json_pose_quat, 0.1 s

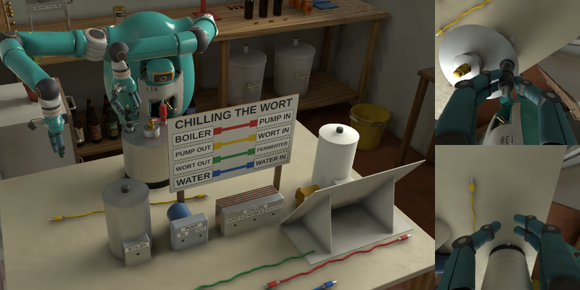R 391 -453 973, 0 0 -100, -100 -9 0, 21, tips 0 -20 146, 12 19 147, -12 18 146. L 344 -197 1048, -2 5 -100, -64 -77 -2, 15, tips 0 16 145, 12 -16 146, -12 -16 146. Base. Camera 1815 -509 1877, -76 35 -55, 40 91 2
{"right": {"position": [0.391, -0.453, 0.973], "rotation": [0.001, -0.739, 0.674, 0.001], "gripper": 0.021, "thumb": [0.000, -0.020, 0.146], "index": [0.012, 0.019, 0.147], "middle": [-0.012, 0.018, 0.146]}, "left": {"position": [0.344, -0.197, 1.048], "rotation": [0.018, -0.939, 0.342, 0.018], "gripper": 0.015, "thumb": [0.000, 0.016, 0.145], "index": [0.012, -0.016, 0.146], "middle": [-0.012, -0.016, 0.146]}, "base": [0.000, 0.000, 0.000]}

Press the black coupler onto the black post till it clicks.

{"right": {"position": [0.391, -0.453, 0.974], "thumb": [0.000, -0.020, 0.145]}, "left": {"gripper": 0.000, "thumb": [0.000, -0.001, 0.137], "index": [0.012, -0.003, 0.141], "middle": [-0.012, -0.002, 0.140]}}
